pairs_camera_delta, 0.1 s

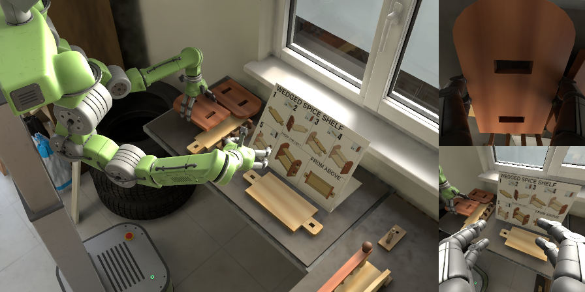R 93 13 1393, 37 -17 91, 90 30 -31, 83, tips 18 -50 147, 18 50 146, -18 50 146, -18 -50 146. L -87 -156 1940, 8 74 67, 69 -53 49, 126, tips 18 76 144, 18 -75 145, -18 -75 145, -18 76 144. Base. Camera 2201, -3 -67 -74

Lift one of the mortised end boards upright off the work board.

R: position x=+0 y=+0 z=+0 grip=+1 thumb thumb_x=+0 thumb_y=+0 thumb_z=+0 index index_x=+0 index_y=+0 index_z=+0 middle middle_x=+0 middle_y=+0 middle_z=+0 ring ring_x=+0 ring_y=+0 ring_z=+0 | L: position x=+16 y=+6 z=-46 rotation rx=-10.7 ry=-10.4 rz=-5.3 grip=-6 thumb thumb_x=+0 thumb_y=-27 thumb_z=+6 index index_x=+0 index_y=+44 index_z=+7 middle middle_x=+0 middle_y=+44 middle_z=+6 ring ring_x=+0 ring_y=-47 ring_z=+7 | base forward=+0 left=+0 turn_left=+0.0
